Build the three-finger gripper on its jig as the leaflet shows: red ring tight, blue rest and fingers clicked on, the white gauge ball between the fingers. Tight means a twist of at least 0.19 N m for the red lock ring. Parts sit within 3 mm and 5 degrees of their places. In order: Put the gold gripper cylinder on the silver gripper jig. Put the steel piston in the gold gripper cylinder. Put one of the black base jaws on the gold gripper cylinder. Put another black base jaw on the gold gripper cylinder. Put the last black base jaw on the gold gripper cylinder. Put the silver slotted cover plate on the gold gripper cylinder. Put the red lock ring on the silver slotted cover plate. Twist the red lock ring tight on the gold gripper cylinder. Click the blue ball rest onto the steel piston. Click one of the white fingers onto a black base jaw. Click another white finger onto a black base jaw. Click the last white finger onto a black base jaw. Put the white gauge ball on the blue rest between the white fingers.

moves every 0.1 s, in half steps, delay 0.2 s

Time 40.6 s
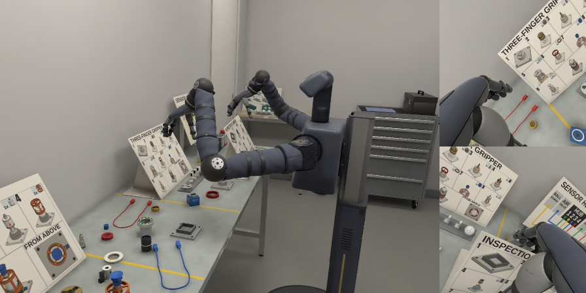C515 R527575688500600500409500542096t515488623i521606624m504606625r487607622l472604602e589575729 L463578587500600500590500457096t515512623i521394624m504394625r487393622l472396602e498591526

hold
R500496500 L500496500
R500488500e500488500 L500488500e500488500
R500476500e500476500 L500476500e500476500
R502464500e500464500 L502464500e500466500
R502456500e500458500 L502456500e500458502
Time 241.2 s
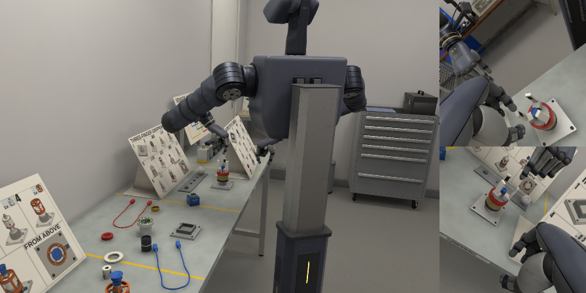C515 R557625654500600501405500530016t515525624i515569626m507543574r490540566l479539560e656549644 L501614656503600499402504519012t515472625i515434625m507457574r490460566l478460559e453566591

L464520536502438501500
L462526538502436501500
L459530543500436502500
L459534550500436502500
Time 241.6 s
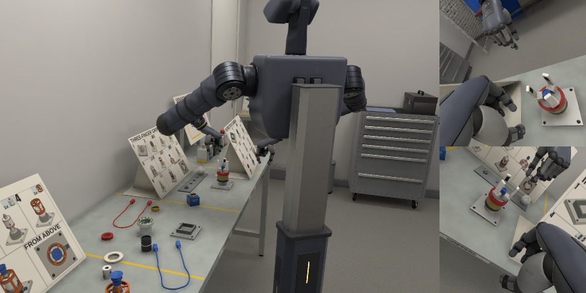C515 R557625654500600501405499530016t515525624i515569626m507543574r490540566l479539560e656549644 L494618663503600500402503478012t515472625i515434625m507457574r490460566l478460559e451567586

L458538556500438502500
L459542560500442502500
L462544555501448504500
L469544547501456504500
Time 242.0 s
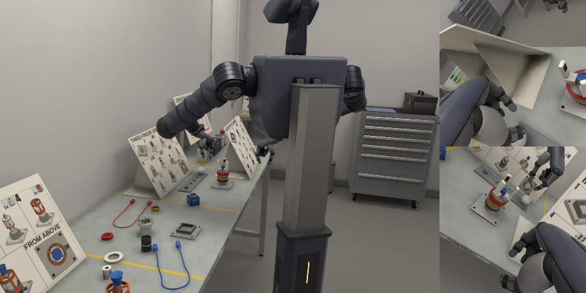C515 R557625654500600501405499530016t515525624i515569626m507543574r490540566l479539560e656549644 L485625675502600500423502436012t515472625i515434625m507457574r490460566l478460559e451570584

L480542534500468502500
L489536521499478502500
L496524509499488502500
hold
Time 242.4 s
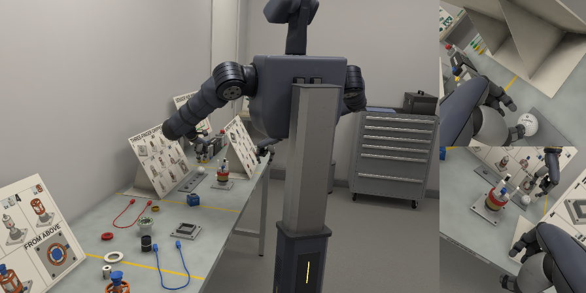C515 R557625654500600501405500530016t515525624i515569626m507543574r490540566l479539560e656549644 L479634684501600500445500416012t515472625i515434625m507457574r490460566l478460559e456572587

L500502498
hold
hold
hold
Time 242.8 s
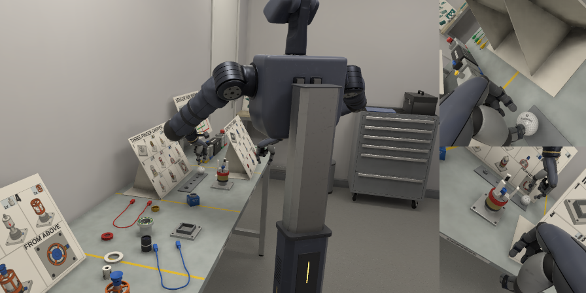C515 R557625654500600501405499530016t515525624i515569626m507543574r490540566l479539560e656549644 L479636684500600499448500415012t515472625i515434625m507457574r490460566l478460559e457573588

L500520500t500509500i500492500
L500540500t500517500i500483500
L500542502t500519500i500482500
L500532502
L500526500
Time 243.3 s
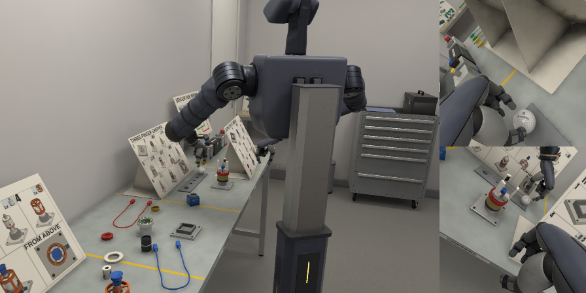C515 R557625654500600501405499530016t515525624i515569626m507543574r490540566l479539560e656549644 L479641684500600499448499415022t515479625i515427625m507457574r490460566l478460559e459574589

L502522500
L500514500
hold
hold
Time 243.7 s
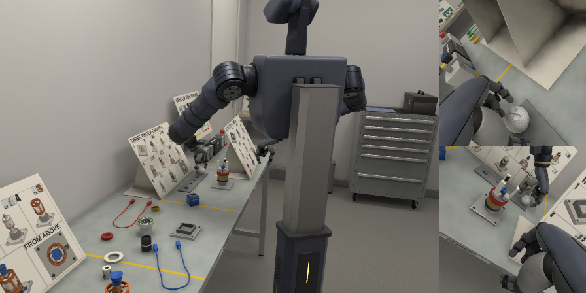C515 R557625654500600501405499530016t515525624i515569626m507543574r490540566l479539560e656549644 L479647685500600499448499415041t515492625i515415625m507457574r490460566l478460559e462576590

hold
Lt500491500i500509500
Lt500488500i500513500
Lt500489500i500512500
Lt500499500i500501500
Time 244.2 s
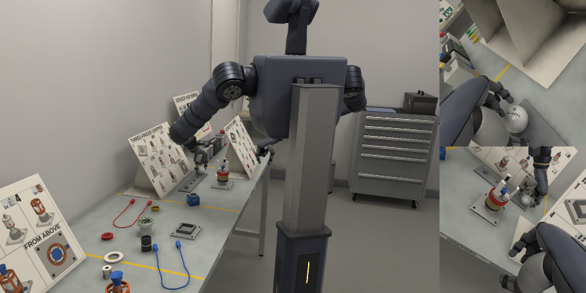C515 R557625654500600501405499530016t515525624i515569626m507543574r490540566l479539560e656549644 L479648685500600500448500415035t515488625i515419625m507457574r490460566l478460559e463576590

Lt500496499i500504499m500500499r500500499l501500499
Lt501492498i501509498m500500497r500500497l501500497
L500496498t501489498i501512498
L500492500t501489498m500500497r500500497
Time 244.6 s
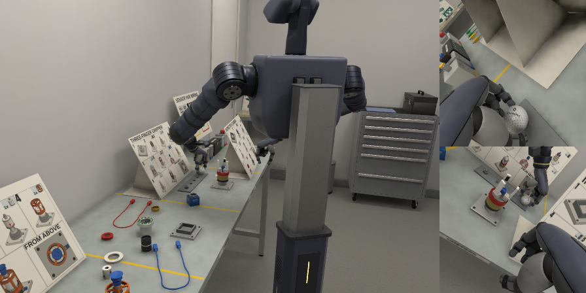C515 R557625654500600501405499530016t515525624i515569626m507543574r490540566l479539560e656549644 L479648685500600500448500415025t515481624i515426625m507456573r490460565l479460559e463576590

L500486500i501511499m500500497r500500497l500500498
L500478500m500500497l500500498
L500470500i501511498m500500497r500500497l500499498e482488494
L500466500m500500497r500500497l501499498e480486493
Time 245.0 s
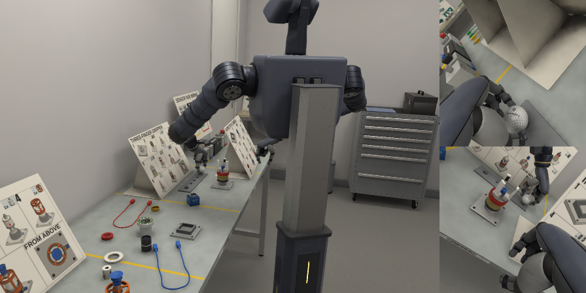C515 R557625654500600501405499530016t515525624i515569626m507543574r490540566l479539560e656549644 L479645685500600500448500415023t515480624i515428625m507456569r490460562l479460556e462576590

L500472500
L500488498500498500500m500500497r500499498l500499498
hold
hold
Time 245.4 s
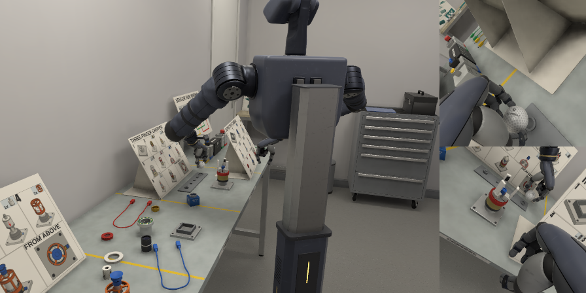C515 R557625654500600501405500530016t515525624i515569626m507543574r490540566l479539560e656549644 L479639685500600500448500415023t515481624i515428625m507456566r490460559l479459553e458574589

Lt500489498m500499498r499499498l500499498
L503486495500502500500
L508466483500506500500
L518446466500508500500r500498499
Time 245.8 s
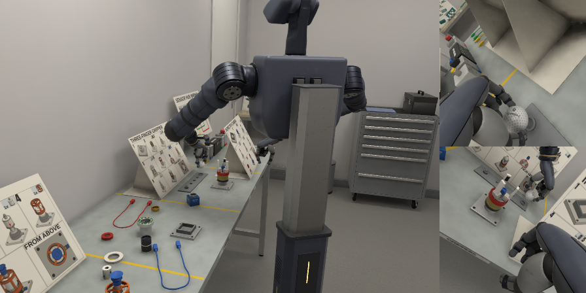C515 R557625654500600501405500530016t515525624i515569626m507543574r490540566l479539560e656549644 L479639684500600500448500415024t515481624i515428625m507456563r490459556l478458551e458574588

L530434447500512500500
L542428436500518500500
L553424431500522498500
L563428430500522498500
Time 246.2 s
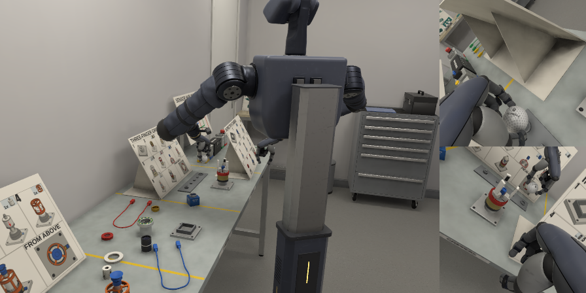C515 R557625654500600501405500530016t515525624i515569626m507543574r490540566l479539560e656549644 L485625674499600500440500420024t515480624i515428625m507455563r490457555l478458550e449571580

L571438430498520499500
L571458430498516499500
L562478437498512500500
L550494446500508500500
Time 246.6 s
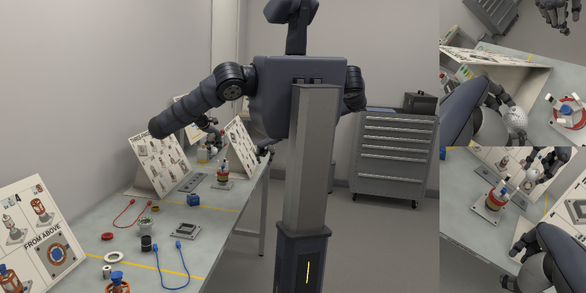C515 R557625654500600501405499530016t515525624i515569626m507543574r490540566l479539560e656549644 L499612659500600501430500429024t515480624i515428625m507455563r490457555l478458550e444568573

L537504458500506498500
L524508471
L511506487
hold
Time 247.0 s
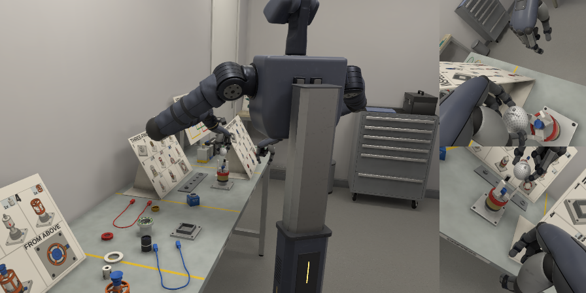C515 R557625654500600501405499530016t515525624i515569626m507543574r490540566l479539560e656549644 L507612650500600501427500432024t515480624i515428625m507455563r490457555l478458550e444569570

hold
L500512500
L501526498
L501530496
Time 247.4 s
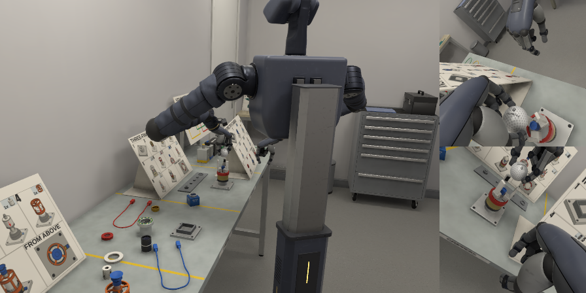C515 R557625654500600501405499530016t515525624i515569626m507543574r490540566l479539560e656549644 L508613649500600500426500432024t515480624i515428625m507455563r490457555l478458550e444569569

L500526498
L500522500
L500518500
L500518500
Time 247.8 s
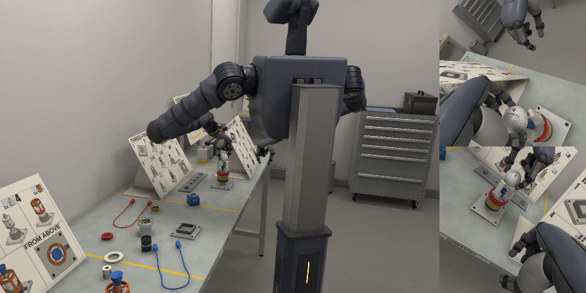C515 R557625654500600501405500530016t515525624i515569626m507543574r490540566l479539560e656549644 L508619649500600500426500432024t515480624i515428625m507455563r490457555l478458550e445571568

L500516500
L500514500
L500512500
hold
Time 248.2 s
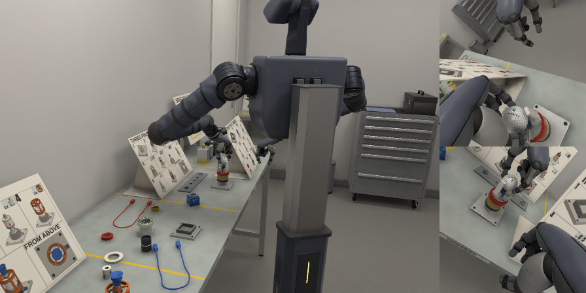C515 R557625654500600501405499530016t515525624i515569626m507543574r490540566l479539560e656549644 L508623649500600500426500432024t515480624i515428625m507455563r490457555l478458550e446572567

L500502500
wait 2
Lt500495499i500505499
L500498500t500499500i500500501
Lt500501500i500498500
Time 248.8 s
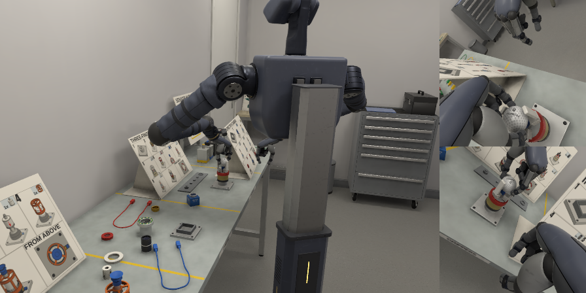C515 R557625654500600501405499530016t515525624i515569626m507543574r490540566l479539560e656549644 L508624649500600500426500432024t515481624i515428625m507455563r490457555l478458550e446573567

L500496500t500503500i500497500
L500492500t500504500i500497499
L500484500t500508500i500492500m500501503r500501502l500501501
L500476500t500507500i500491500m500501506r500502506l501502505
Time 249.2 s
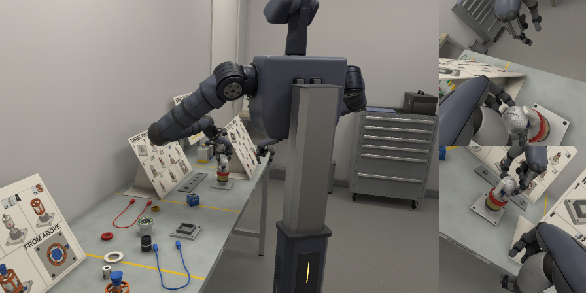C515 R557625654500600501405500530016t515525624i515569626m507543574r490540566l479539560e656549644 L508624649500600500426500432027t515482624i515426625m507455563r490457555l478458550e446572567

L500470500r500501504l500502504
L500466498m500500506r500503504l501502506
L500462498m500500506r500501505l500501504
L500444500l501501504
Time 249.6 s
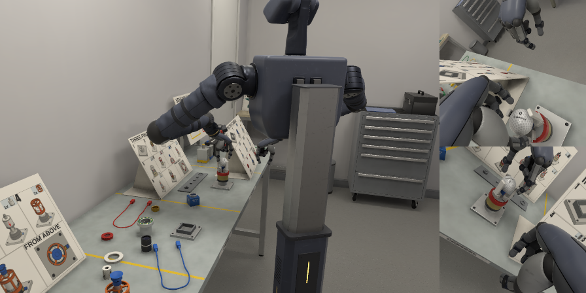C515 R557625654500600501405499530016t515525624i515569626m507543574r490540566l479539560e656549644 L508619649500600500426500432038t515490624i515417625m507456568r490459560l479460554e445571568

L498430499l500500502e483468515
L489432488m500500501r500500502e478464502
L476446477l500500501
L467464469
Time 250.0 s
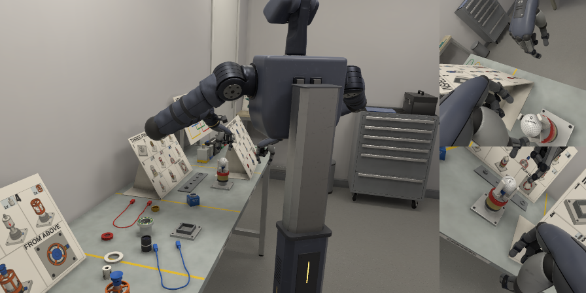C515 R557625654500600501405500530016t515525624i515569626m507543574r490540566l479539560e656549644 L508607649500600500426500432039t515491624i515416625m507457573r490460565l479461559e442567570

L465476468
L470486472
L481494480
L492498492
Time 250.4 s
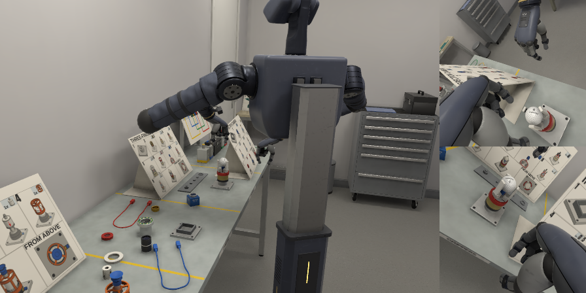C515 R557625654500600501405499530016t515525624i515569626m507543574r490540566l479539560e656549644 L501598643500600501426500432039t515491624i515416625m507457574r490460566l479461560e437560564

hold
L500500500
hold
hold
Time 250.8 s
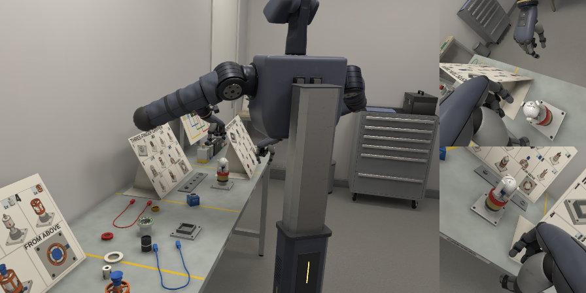C515 R557625654500600501405499530016t515525624i515569626m507543574r490540566l479539560e656549644 L499597640500600500426500432039t515491624i515416625m507457574r490460566l479461560e435557560

hold
hold
hold
hold
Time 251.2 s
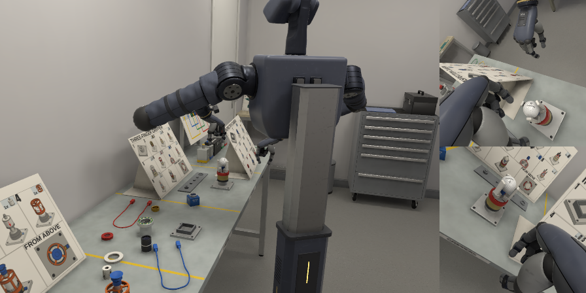C515 R557625654500600501405500530016t515525624i515569626m507543574r490540566l479539560e656549644 L499597640500600500426500432039t515491624i515416625m507457574r490460566l479461560e435557560

hold
hold
hold
hold
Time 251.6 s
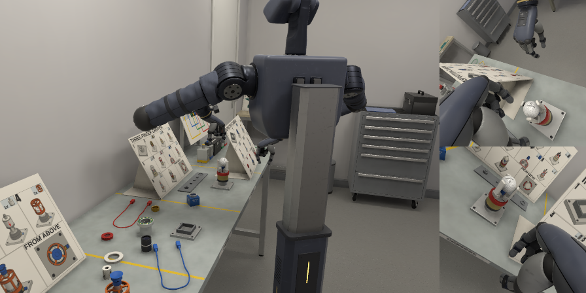C515 R557625654500600501405499530016t515525624i515569626m507543574r490540566l479539560e656549644 L499597640500600500426500432039t515491624i515416625m507457574r490460566l479461560e435557560

hold
hold
hold
hold
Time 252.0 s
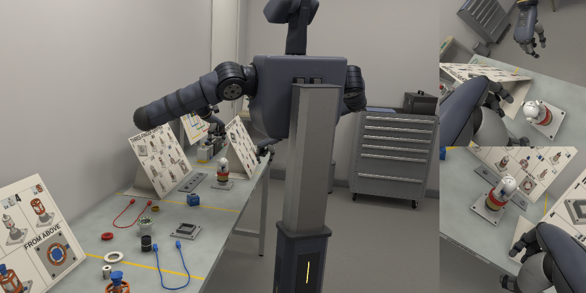C515 R557625654500600501405499530016t515525624i515569626m507543574r490540566l479539560e656549644 L499597640500600500426500432039t515491624i515416625m507457574r490460566l479461560e435557560

done
